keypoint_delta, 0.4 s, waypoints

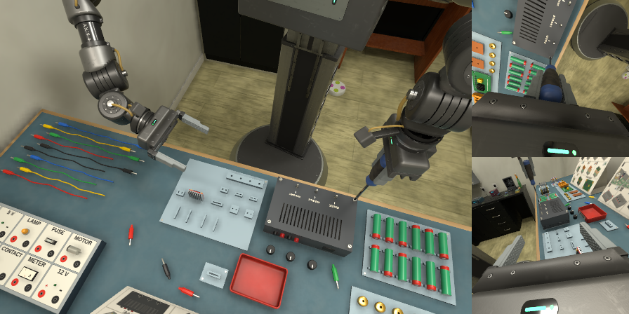R -114 555 372, 88 26 -39, -40 0 -92, 110. L 291 499 269, 0 100 0, 17 0 99, 29. Base. Camera 719, -1 85 53, 100 2 0

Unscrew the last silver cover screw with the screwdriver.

R500500500 L501501500478500468521500535 B500500500
